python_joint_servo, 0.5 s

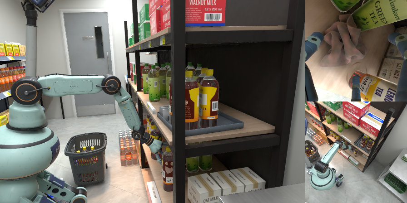R joints -11 76 75 38 -31 45, 657 66 568, 71 -17 -69, 10 -94 33, 127, tips 0 -72 146, 62 35 147, -62 35 146. Torso joints 221. Base. Camera 292 -1009 1204, 24 94 -24, 97 -26 -4
arm.servo_j([-0.189, 1.326, 1.307, 0.670, -0.534, 0.780])
arm.gripper.move(0.127)
arm.move_thumb(0.000, -0.072, 0.146)
arm.move_index(0.062, 0.035, 0.147)
arm.move_middle(-0.062, 0.035, 0.146)
torso.move(0.221)
base.move(0.000, 0.000, 0.000)

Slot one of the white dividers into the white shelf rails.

arm.servo_j([-0.230, 1.258, 1.514, 0.581, -0.745, 1.032])
arm.gripper.move(0.126)
arm.move_thumb(0.000, -0.071, 0.146)
arm.move_index(0.061, 0.035, 0.147)
arm.move_middle(-0.062, 0.036, 0.146)
